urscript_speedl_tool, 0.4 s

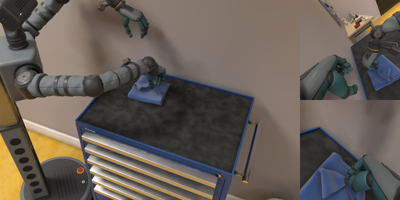R 13 925 1116, 1 100 3, 32 -3 95, 0, tips 15 36 125, 21 52 126, 3 51 125, -13 47 122, -28 49 109. L -61 722 1211, 16 98 -6, -92 18 34, 41, tips 15 -19 124, 21 -75 125, 4 -75 125, -12 -75 121, -28 -77 109. Camera 964, 0 68 73, 100 0 0

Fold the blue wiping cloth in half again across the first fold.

speedl(in_tool([-0.002, 0.006, 0.003, 0.00, 0.00, 0.00]), a=5) # right
rq_move(255) # right
set_thumb([-0.007, -0.036, 0.028]) # right
set_index([0.004, 0.027, 0.016]) # right
set_middle([-0.001, 0.022, 0.008]) # right
set_ring([-0.003, 0.017, 0.003]) # right
set_little([-0.005, 0.017, 0.003]) # right
speedl(in_tool([0.000, 0.001, 0.000, 0.00, 0.00, 0.00]), a=5) # left
rq_move(147) # left
set_thumb([0.000, 0.000, 0.000]) # left
set_index([0.000, 0.000, 0.000]) # left
set_middle([0.000, 0.000, 0.000]) # left
set_ring([0.000, 0.000, 0.000]) # left
set_little([0.000, 0.000, 0.000]) # left
